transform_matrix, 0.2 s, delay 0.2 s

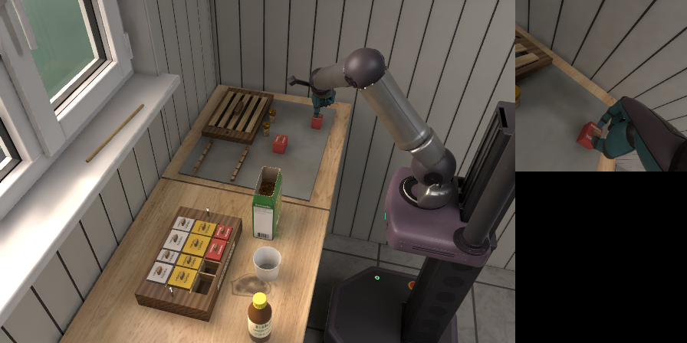R 435 -371 78, 0 0 -100, -2 -100 0, 8, tips 15 30 125, 15 63 126, 6 44 74, -10 40 66, -21 39 60. Base. Camera 283 984 1052, 20 -70 -69, -96 -27 -1
matrix: 1.000 -0.017 -0.001 0.435 -0.017 -1.000 0.002 -0.371 -0.001 -0.002 -1.000 0.078; gripper: 0.008; thumb: 0.015 0.030 0.125; index: 0.015 0.063 0.126; middle: 0.006 0.044 0.074; ring: -0.010 0.040 0.066; little: -0.021 0.039 0.060
base: 0.000 0.000 0.000

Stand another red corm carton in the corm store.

matrix: 1.000 -0.021 -0.001 0.435 -0.021 -1.000 0.002 -0.371 -0.001 -0.002 -1.000 0.070; gripper: 0.007; thumb: 0.015 0.033 0.125; index: 0.015 0.060 0.126
